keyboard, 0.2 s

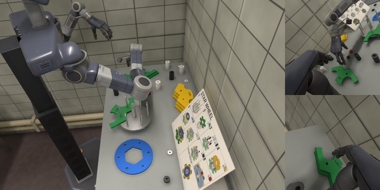R -127 834 1126, 9 100 3, -43 1 90, 96, tips 15 -12 123, 24 105 124, 7 106 126, -10 40 66, -21 38 60. L -317 660 1254, 18 98 -10, -85 21 49, 96, tips 15 12 123, 21 -106 124, 4 -106 125, -13 -107 122, -28 -104 102. Base. Camera 974, -5 69 72, 100 7 0

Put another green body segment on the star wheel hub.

R> d11 f14 w43 e5
